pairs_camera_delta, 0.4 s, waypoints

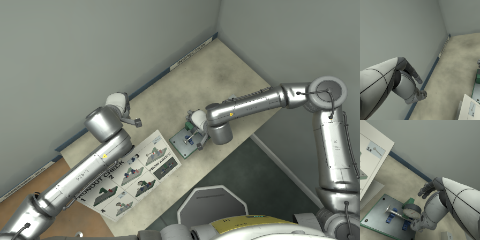R 74 30 970, 2 30 95, -57 -78 26, 73, tips 11 7 134, 26 95 136, 7 96 136, -11 43 71. L -194 -27 785, 3 33 94, 11 94 -33, 11, tips 15 -31 134, 17 -70 136, 7 -47 80, -11 -43 71. Base. Camera 1118, -2 -33 -94

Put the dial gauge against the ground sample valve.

R: position x=+16 y=-16 z=-53 rotation rx=+0.0 ry=+0.4 rz=+1.2 grip=+31 thumb thumb_x=-2 thumb_y=-17 thumb_z=-1 index index_x=+0 index_y=+16 index_z=-1 middle middle_x=+0 middle_y=+17 middle_z=+0 ring ring_x=+0 ring_y=+0 ring_z=-1 | L: position x=+0 y=+0 z=+0 rotation rx=+0.0 ry=-0.1 rz=+0.0 grip=-1 thumb thumb_x=+0 thumb_y=+0 thumb_z=+0 index index_x=+0 index_y=+1 index_z=+0 middle middle_x=+0 middle_y=+0 middle_z=-1 ring ring_x=+0 ring_y=+0 ring_z=+0 | base forward=+0 left=+0 turn_left=+0.0
